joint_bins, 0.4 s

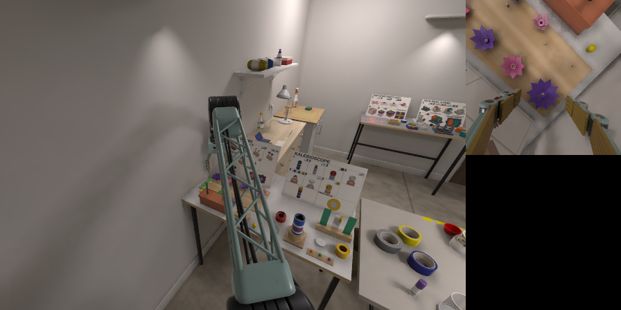R joints 50 69 55 1 55 3, 704 -795 81, 2 0 -100, 81 59 2, 109. Torso joints 230. Base. Camera 26 133 884, 44 -74 -51, -86 -51 0

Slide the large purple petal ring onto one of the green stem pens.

128 136 126 128 122 128 159 128 128 128 128
